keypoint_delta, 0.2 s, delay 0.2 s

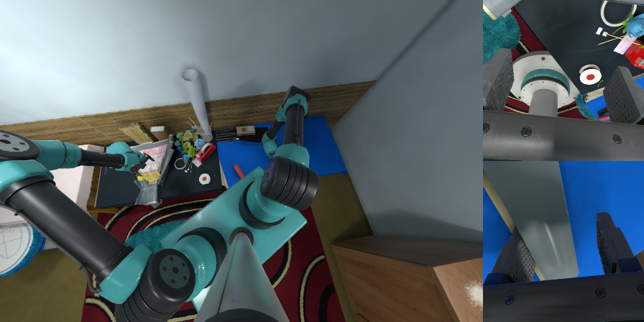R 280 1134 473, 45 89 5, 88 -46 10, 63. L -552 866 305, 0 100 1, 53 -1 85, 94. Camera 1165, 0 93 36, 100 0 0

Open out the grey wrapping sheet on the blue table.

R543502504419500492443547495
